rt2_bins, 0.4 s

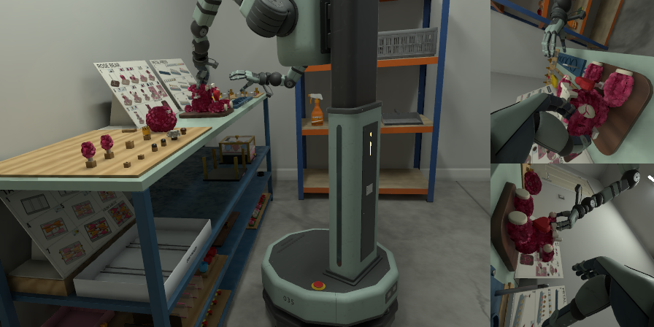R 631 -195 899, 81 46 -38, -10 73 67, 81, tips 13 -11 103, 18 89 104, 3 89 105, -11 90 102. L 584 80 916, 34 21 -92, -48 88 2, 32, tips 13 -16 104, 20 -60 105, 5 -61 105, -9 -36 47. Base. Camera -676 1108 1026, 67 -68 -28, -72 -69 -7

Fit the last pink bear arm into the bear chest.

0 128 128 128 128 128 128 0 128 128 128 128 128 128 128 128 128 128 128 128 128 128 127 128 128 128 201 128 128 128 128 128 128 128 128 128 128 128 128 128 128 128
